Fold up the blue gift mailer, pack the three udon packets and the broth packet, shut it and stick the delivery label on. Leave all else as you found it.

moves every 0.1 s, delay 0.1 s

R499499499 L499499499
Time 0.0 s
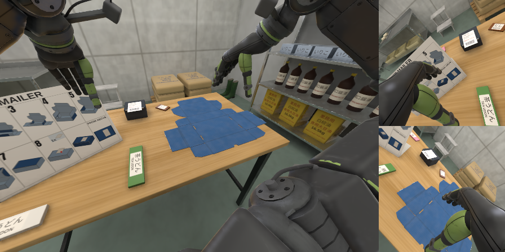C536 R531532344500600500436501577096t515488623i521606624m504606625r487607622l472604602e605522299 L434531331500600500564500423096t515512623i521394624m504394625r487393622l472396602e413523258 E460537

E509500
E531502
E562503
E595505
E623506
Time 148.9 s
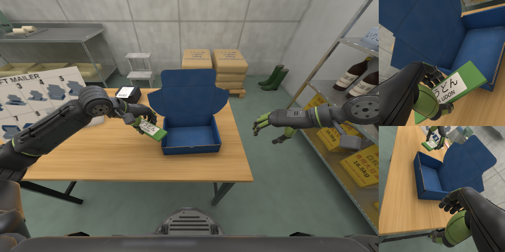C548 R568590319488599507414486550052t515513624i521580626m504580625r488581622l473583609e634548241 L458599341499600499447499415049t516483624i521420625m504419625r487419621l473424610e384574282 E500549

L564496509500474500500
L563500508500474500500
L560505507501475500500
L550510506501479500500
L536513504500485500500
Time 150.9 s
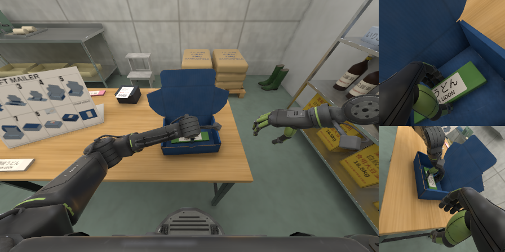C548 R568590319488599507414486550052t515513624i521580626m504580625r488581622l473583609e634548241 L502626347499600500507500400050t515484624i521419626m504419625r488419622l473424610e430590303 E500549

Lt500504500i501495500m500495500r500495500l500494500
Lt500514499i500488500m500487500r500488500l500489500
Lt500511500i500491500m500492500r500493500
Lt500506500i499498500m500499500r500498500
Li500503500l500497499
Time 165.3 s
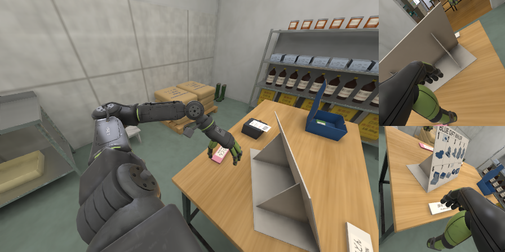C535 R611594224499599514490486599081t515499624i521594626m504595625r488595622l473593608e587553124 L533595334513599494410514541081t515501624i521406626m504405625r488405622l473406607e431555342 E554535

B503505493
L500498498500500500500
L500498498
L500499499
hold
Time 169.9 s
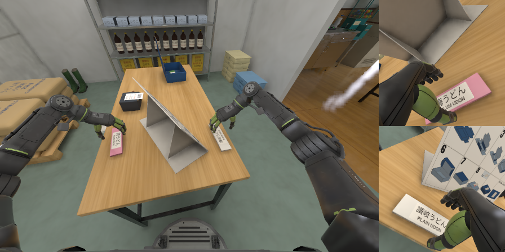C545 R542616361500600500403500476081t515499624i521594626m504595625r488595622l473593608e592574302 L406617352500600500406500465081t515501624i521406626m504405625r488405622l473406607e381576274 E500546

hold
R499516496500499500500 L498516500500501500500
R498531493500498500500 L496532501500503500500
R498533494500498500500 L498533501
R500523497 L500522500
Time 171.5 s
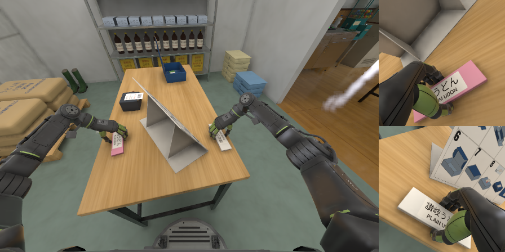C545 R541628360500600500403500474051t515520625i521584626m504586625r488589622l473590609e590580300 L404628354500600500406500467051t516480624i520415626m504414625r488410622l473411609e384580275 E500546

Rt503537486i499471494m500482497r500488500l500489500 Lt503464486i500529494m500518497r500512500l500511500
Ri500469494m500480497r500488500l500489500 Lt503463486i500531494m500519497r500509499l500510500
Rt503538485r500495499l500492500 Lm500519497r500505499
R502498499m501483497r500496499e501496501 L501497499t503460485i500528494m500516497r500504499
R502489499 L501490499
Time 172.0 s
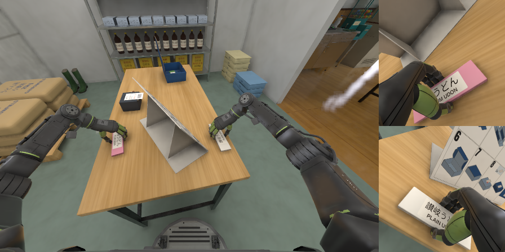C545 R541628360500600500404500474048t516519624i521582626m503582625r488583622l473578609e590580300 L405628353500600500406500467049t516481624i521418626m504418625r488417621l473422610e384580275 E500546

R501477499t503541484i499473494m501485497 L501480499
R500458499 L500465499e495486502
R502445497 L501453498e494481503
R508448489500505500500 L506450492
R516460479500512500500 L512455485500498500500
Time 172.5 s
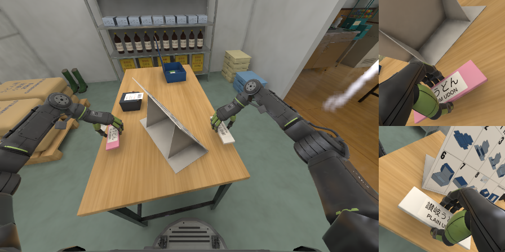C545 R542610359500600500403500475048t516519624i521582626m504582625r487583622l473577609e593573301 L405613353500600500406500467049t516482625i521418626m504418625r488417621l473422610e381575275 E500546

R524474469500519500500 L521466475500494500500
R529483461500525500500 L529478466500491500500
R532488457500528501500 L532486461500491500500
R532488455500528501500e548486441 L532488461500491499500
R532489455499527500500e542478438 L532489462499491499500
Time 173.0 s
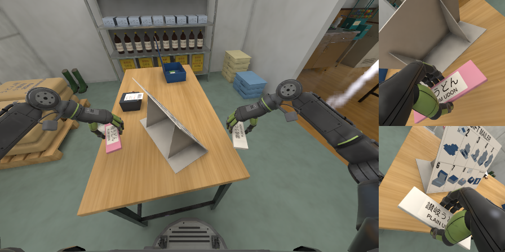C545 R555599340500600501401500517048t516519624i521582626m504582625r487583622l473577609e616571282 L418599337499600501410499455049t516482625i521418626m504418625r488417621l473422610e373568262 E500546

R531489456499527500500e535471435 L532490463499491499500
R527490462500524500500 L528491467500492499500
R522491468500519500500 L523492472500494499500
R513494481499511500500 L512495484
L503498495500499500500
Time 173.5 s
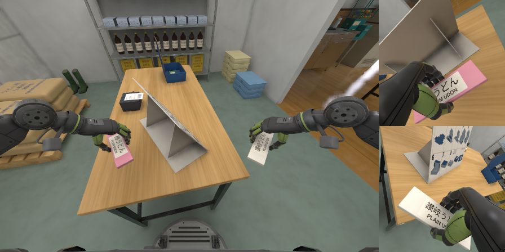C545 R570594321500600500417500556048t516519624i521582626m504582625r487583622l473577609e633556250 L432595321500600500418500443049t516482625i521418626m504418625r488418621l473422610e368559250 E500546

Rt502541484r501496500 L500500501
hold
hold
R500499499
Lt502458484i499526495m501515497
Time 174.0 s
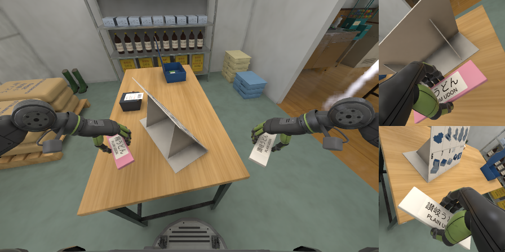C545 R570594320500600499418500557048t516519624i521582625m504582625r488583622l473577609e634554247 L433595320500600500418500443049t516482625i521418626m504418625r488418621l473422610e368558249 E500546

L499499500
hold
hold
R499499499
hold
B499498502
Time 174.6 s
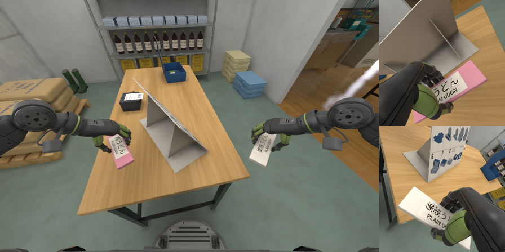C545 R570594320500600499418500557048t516519624i521582625m504582625r488583622l473577609e634554247 L432595320500600500418500443049t516481625i520418626m504418625r488417621l473422610e367558249 E500546

R500499500 B497493508
B493487518
B489479527
B485471536
B483465544
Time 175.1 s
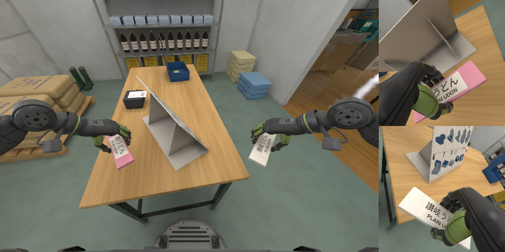C545 R570594320500600499418501557048t516519624i521582625m504582625r488583622l473577609e635554246 L433595320500600500418500443049t516481625i520418626m504418625r488417621l473422610e369558249 E500546

B480459552
B478453559
B476448565
Rt501541485i500474495r500496499 B474444571
B473440575
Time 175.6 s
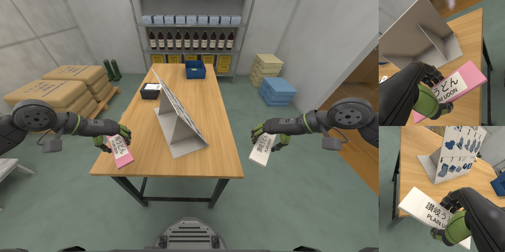C545 R570594320500600499418501557048t516519624i521582625m504582625r488583622l473577609e634554247 L433595320500600500418500443049t516482625i520418626m504418625r488417621l473422610e368558250 E500546

B472438578
B471436580
B471435581
B471436581
B472437579
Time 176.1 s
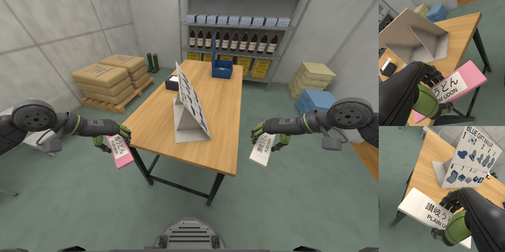C545 R570594320500600500418500557049t515519624i521582626m504582625r488583621l473577609e634554248 L433595321500600500418500443049t516482625i520418626m504418625r488417621l473422610e368558250 E500546

B472438577
B473441574
B474444570
B476449564
Rt503541485m500484497 B479454558
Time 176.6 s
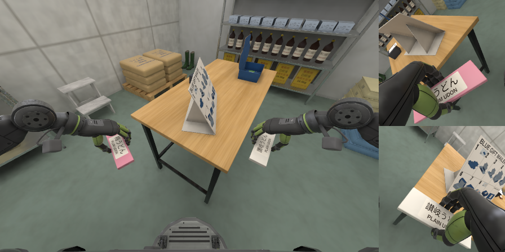C545 R570594320500600500418500557049t514519624i521582626m504582625r488583621l473577609e633554248 L432595321500600500418500443049t516482625i520418626m504418625r488417621l473422610e367558250 E500546

B481460551
B484466543
B487474534
B490481525
B493487516
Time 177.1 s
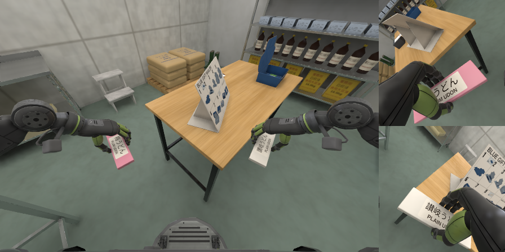C545 R569594320500600500418500557049t515519624i521582626m504582625r488583621l473577609e633554248 L432594321500600500418500443049t516482625i520418626m504418625r488417621l473422610e367558250 E500546

B497494507
Rt504541485 B499496504
B500491507
B501483514
B501475520
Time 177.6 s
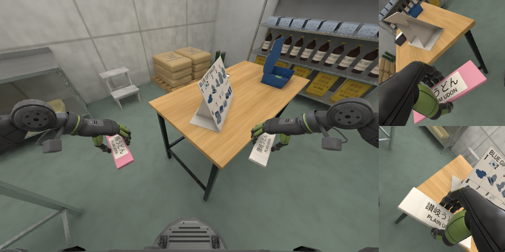C545 R570594320500600500418501557049t515519624i521582626m504582625r488583621l473577609e635554247 L433595320500600500418500443049t516482625i520418626m504418625r488417621l473422610e369558249 E500546

B501468526
B501461531
B501455536
B501450541
B502445545
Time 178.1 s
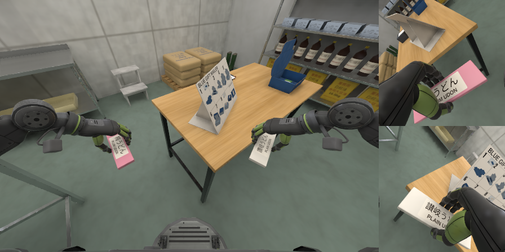C545 R570594320500600499418500557049t515519624i521582626m504582625r488583621l473577609e634554247 L433595320500600500418500443049t516482625i520418626m504418625r488417621l473422610e368559250 E500546

B503441548
B503437551
B504435553
B504434554
B503433555
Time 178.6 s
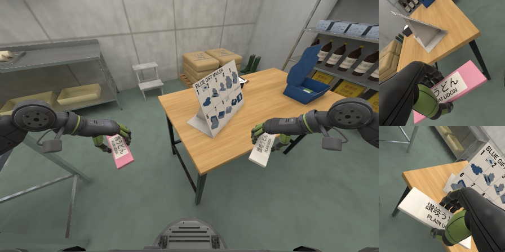C545 R570594320500600500418500557049t515519624i521582626m504582625r488583621l473577609e634554248 L433595321500600500418500443049t516482625i520418626m504418625r488417621l473422610e368558250 E500546

B503433555
Lt501459484m500516496r501504500 B503433554
B503435552
B503438550
B503442547
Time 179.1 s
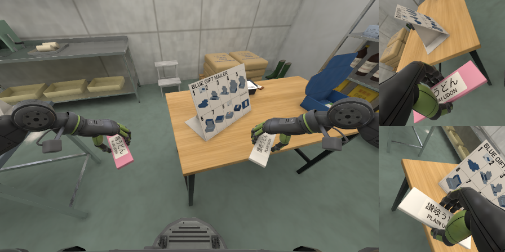C545 R570594320500600500418500557049t515519624i521582626m504582625r488583621l473577609e633554248 L432595321500600500418500443049t515482624i520418626m504418625r488417622l473422610e367558250 E500546

B502447544
B502452540
B502457535
B501463530
B501470524
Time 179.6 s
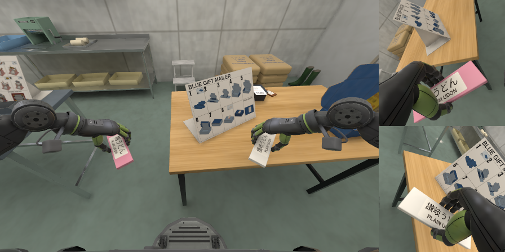C545 R569594320500600499418500557049t515519624i521582626m504582625r488583621l473577609e633554247 L432595320500600500418500443049t514482624i520418626m504418625r488417622l473422610e367558250 E500546

B500477518
B500485512
Lt504458484m501516496 B500492507
B500497502
B500496500
